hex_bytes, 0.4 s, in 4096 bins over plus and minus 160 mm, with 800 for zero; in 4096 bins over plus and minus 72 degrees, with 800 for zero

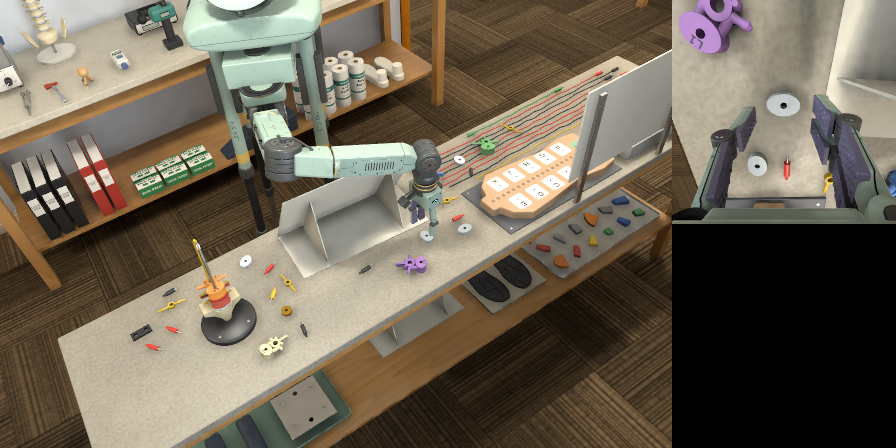R 122 1213 1168, -1 100 1, -52 -1 86, 57. Base. Camera 2039, -8 71 70, 99 11 0

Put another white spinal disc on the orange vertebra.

8088099657FF80082A85A800800800
